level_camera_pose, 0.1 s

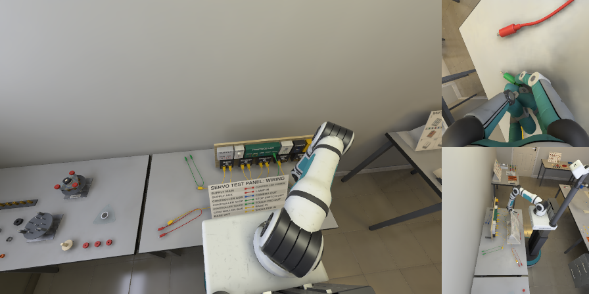R 530 1058 379, 41 86 -29, -23 41 88, 21, tips 0 33 86, 11 -4 146, -5 -10 125, -7 10 146, 18 6 101. Base. Camera 1875, 0 80 60, 100 0 0
R632765345541586471477541588021t500500500i500500500m500500500r500500500l500500500 B500500500

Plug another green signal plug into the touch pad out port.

Rt500495514i489504495m492492485r506491495l502501489
